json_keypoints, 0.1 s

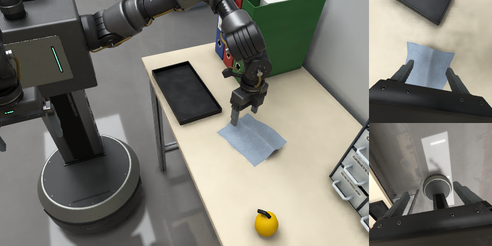R 504 14 251, 0 0 -100, 0 -100 0, 110. L 459 601 66, 0 0 -100, -31 95 0, 82. Camera 1011 196 769, -62 22 -75, 34 94 0
{"right": {"points": [503.9, 14.1, 371.0, 504.0, 79.0, 251.0, 504.0, -51.0, 251.1]}, "left": {"points": [459.1, 601.2, 186.4, 443.0, 649.1, 66.3, 474.3, 552.5, 66.5]}}

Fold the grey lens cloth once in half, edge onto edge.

{"right": {"points": [505.6, 14.1, 370.0, 505.6, 79.0, 250.0, 505.6, -51.0, 250.1]}, "left": {"points": [494.4, 612.1, 198.1, 475.2, 668.8, 78.0, 512.2, 554.7, 78.1]}}
